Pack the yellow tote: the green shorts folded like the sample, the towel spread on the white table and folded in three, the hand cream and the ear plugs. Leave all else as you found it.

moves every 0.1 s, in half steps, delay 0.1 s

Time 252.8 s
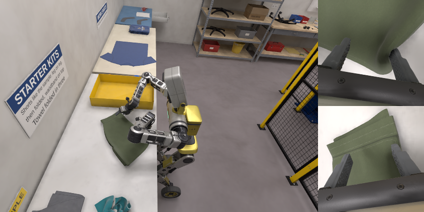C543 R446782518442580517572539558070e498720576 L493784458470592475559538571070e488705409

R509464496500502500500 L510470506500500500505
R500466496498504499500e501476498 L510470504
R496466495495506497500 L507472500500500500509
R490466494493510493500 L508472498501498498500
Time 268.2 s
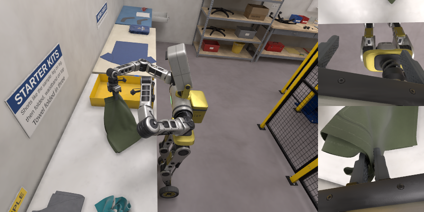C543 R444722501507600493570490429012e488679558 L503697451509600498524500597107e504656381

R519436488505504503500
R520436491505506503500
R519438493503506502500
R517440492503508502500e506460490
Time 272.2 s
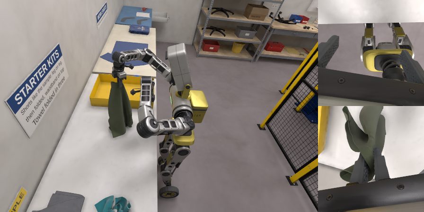C543 R453689497500600500559500419011e493656553 L503697451509600498524500597107e504656381

hold
hold
hold
hold
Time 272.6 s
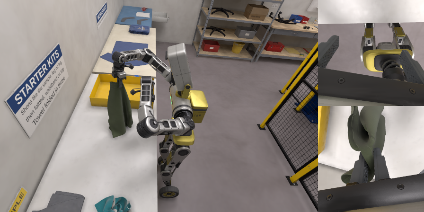C543 R453689497500600500559500419011e493656553 L503697451509600498524500597107e504656381

hold
hold
hold
hold
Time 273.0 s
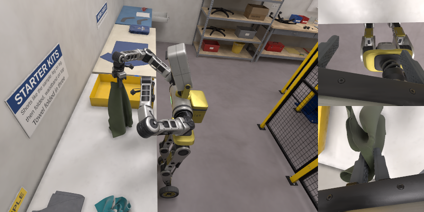C543 R453689497500600500559500419011e493656553 L503697451509600498524500597107e504656381

hold
hold
hold
hold
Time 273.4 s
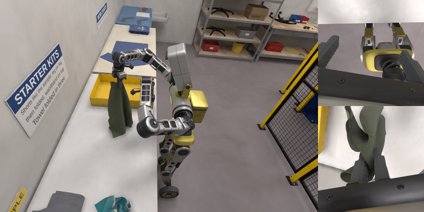C543 R453689497500600500559500419011e493656553 L503697451509600498524500597107e504656381

hold
hold
hold
hold
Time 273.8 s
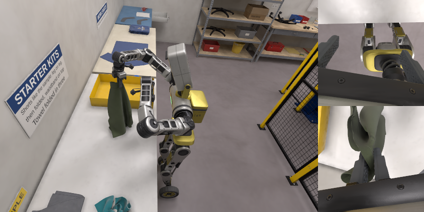C543 R453689497500600500559500419011e493656553 L503697451509600498524500597107e504656381

hold
hold
hold
hold
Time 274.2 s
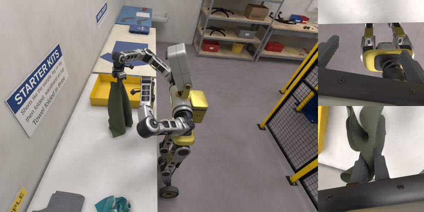C543 R453689497500600500559500419011e493656553 L503697451509600498524500597107e504656381

hold
hold
hold
hold
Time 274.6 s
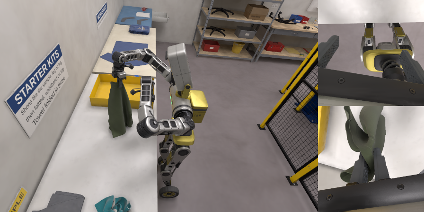C543 R453689497500600500559500419011e493656553 L503697451509600498524500597107e504656381

hold
hold
hold
hold
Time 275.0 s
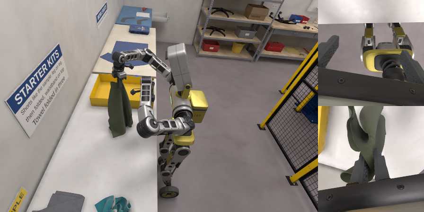C543 R453689497500600500559500419011e493656553 L503697451509600498524500597107e504656381

hold
hold
hold
hold
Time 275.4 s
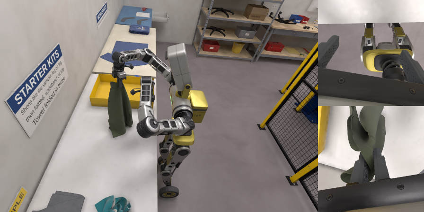C543 R453689497500600500559500419011e493656553 L503697451509600498524500597107e504656381

hold
hold
hold
hold
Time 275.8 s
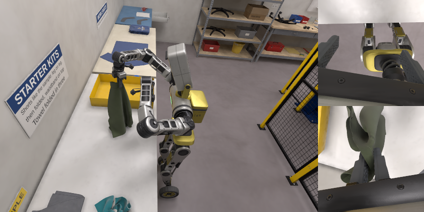C543 R453689497500600500559500419011e493656553 L503697451509600498524500597107e504656381

hold
hold
hold
hold
hold
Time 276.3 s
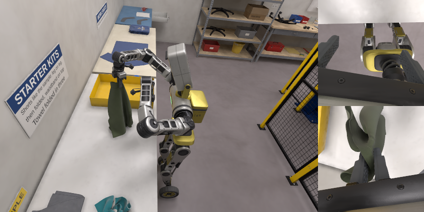C543 R453689497500600500559500419011e493656553 L503697451509600498524500597107e504656381

hold
hold
hold
hold
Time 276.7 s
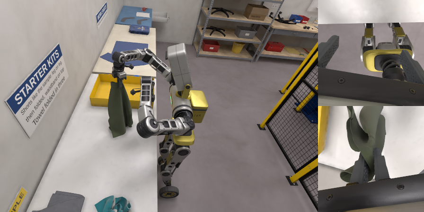C543 R453689497500600500559500419011e493656553 L503697451509600498524500597107e504656381

hold
hold
hold
hold
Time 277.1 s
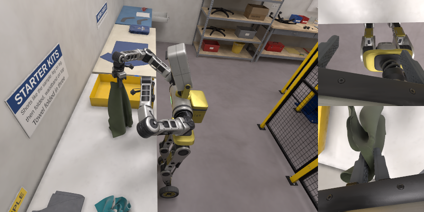C543 R453689497500600500559500419011e493656553 L503697451509600498524500597107e504656381

hold
hold
hold
hold
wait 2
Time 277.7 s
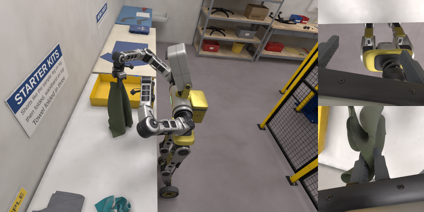C543 R453689497500600500559500419011e493656553 L503697451509600498524500597107e504656381

hold
hold
hold
hold
